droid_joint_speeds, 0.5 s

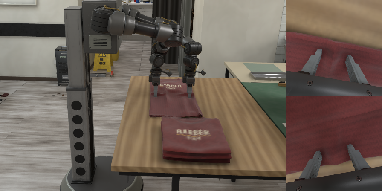R joints 80 -11 -120 98 -63 -14 19, 347 33 16, 0 0 -100, -1 -100 0, 59. L joints 75 -3 -105 56 -70 -5 -30, 554 30 17, 1 0 -100, -1 -100 0, 55. Torso joints 825. Base. Camera 295 -1817 695, -1 94 -35, 100 2 2

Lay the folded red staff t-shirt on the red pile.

[0.00, -0.03, 0.00, -0.03, -0.01, 0.01, 0.00, 0.57, 0.00, 0.03, 0.01, 0.04, 0.00, -0.01, 0.00, 0.57, 0.000, 0.000, 0.000, 0.000]
